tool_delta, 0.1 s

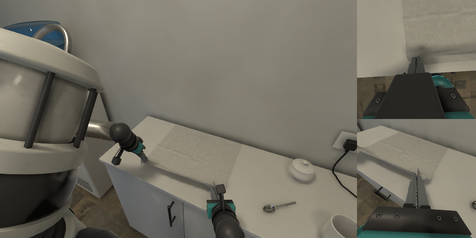R 107 611 395, 0 50 86, 100 2 -1, 2. L -177 605 558, 17 93 33, 88 1 -47, 2. Camera 676, -2 58 81, 100 4 0

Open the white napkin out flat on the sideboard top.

R469493497503504498499 L472500518500498500499
